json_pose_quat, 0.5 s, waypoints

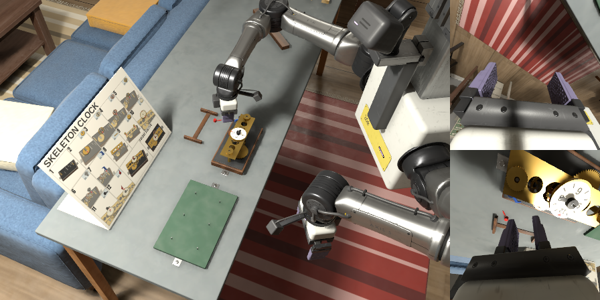R 495 -245 899, 0 0 -100, -3 100 0, 28. L 377 311 1086, 0 0 -100, 0 -100 0, 94. Base. Camera 628 693 1946, -8 -60 -80, -99 13 0
{"right": {"position": [0.495, -0.245, 0.899], "rotation": [0.000, 0.015, -1.000, 0.001], "gripper": 0.028}, "left": {"position": [0.377, 0.311, 1.086], "rotation": [0.000, -1.000, 0.000, 0.000], "gripper": 0.094}, "base": [0.000, 0.000, 0.000]}

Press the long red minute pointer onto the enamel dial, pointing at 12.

{"right": {"position": [0.519, -0.287, 0.865], "rotation": [-0.002, -0.371, -0.929, 0.002]}}
